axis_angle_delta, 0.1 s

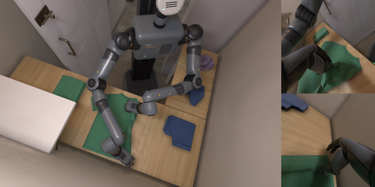R 712 -285 842, 3 2 -100, 78 63 3, 64, tips 17 7 123, 27 87 124, 6 88 125, -16 87 121. L 428 -208 916, 0 0 -100, 49 87 0, 0, tips 17 -47 119, 25 -58 124, 6 -58 124, -13 -52 121. Base. Camera 660 -272 1887, -31 13 -94, 18 98 8

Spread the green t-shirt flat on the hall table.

right position: -0.5 -0.2 -0.9; rotation: -0.14 0.20 -0.97 2.1; gripper: 5.3; thumb: 0.0 0.4 0.0; index: 0.0 -0.4 0.0; middle: 0.0 -0.5 0.0; ring: 0.1 -0.5 0.0
left position: 0.0 0.0 0.0; gripper: 0.0; thumb: 0.4 -2.0 -1.1; index: -0.2 1.8 -0.8; middle: 0.0 0.9 -0.4; ring: 0.0 0.0 0.0
base: 0.0 0.0 0.0
